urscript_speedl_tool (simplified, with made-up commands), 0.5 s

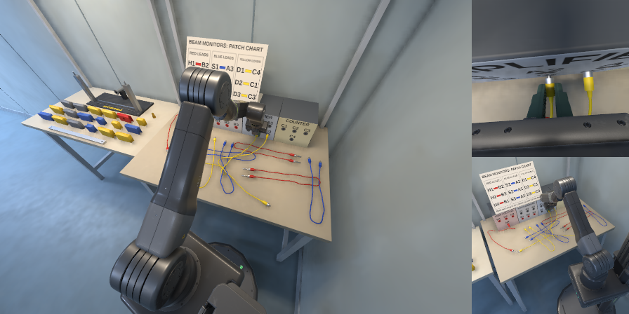R 120 633 703, 13 92 37, 95 0 -33, 12. Base. Head -57 50. Camera 1531, 0 77 64, 100 0 0

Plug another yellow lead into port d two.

speedl(in_tool([0.003, -0.001, 0.002, 0.00, 0.00, 0.00]), a=5)
rq_move(255)
set_base([0.000, 0.000, 0.000])
set_head([0.00, 0.00])
